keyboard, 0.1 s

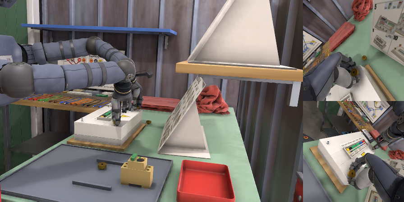R -116 270 950, 1 100 -1, -18 1 98, 19, tips 15 29 124, 24 63 125, 6 63 124, -10 40 60, -21 40 54. L -58 271 1216, -1 100 0, -32 0 -95, 18, tips 17 -30 124, 24 -62 125, 6 -63 125, -10 -40 61, -21 -40 55. Base. Camera 1192, 1 19 98, 100 -5 0

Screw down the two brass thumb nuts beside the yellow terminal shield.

R> d1 e9 x15 L> w1 e9 x15 ring 0 0 -1 little -1 0 -1
